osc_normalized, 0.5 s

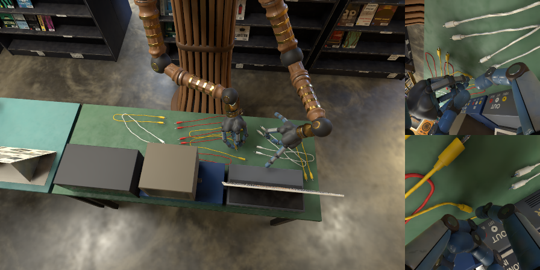R 590 227 838, 56 21 -80, 75 28 59, 0, tips 0 17 152, 20 0 179, 0 -24 112, -20 0 179. L 576 390 909, -11 -58 -81, 15 79 -59, 18, tips 0 19 163, 145 0 157, 0 -19 163, -146 0 158. Base. Camera 1098 121 2061, -41 -6 -91, -9 100 -3

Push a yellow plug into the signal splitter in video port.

[-0.015, -0.007, -0.102, 0.088, -0.249, -0.011, 1.00, 0.000, 0.001, -0.006, 0.000, 0.000, 0.000, 0.000, 0.000, 0.000, 0.000, 0.000, 0.000, 0.000, 0.000, 0.000, 0.000, 0.000, 0.000, 0.82, 0.000, 0.000, 0.000, 0.000, 0.000, 0.000, 0.000, 0.000, 0.000, 0.000, 0.000, 0.000, 0.000, 0.000, 0.000]
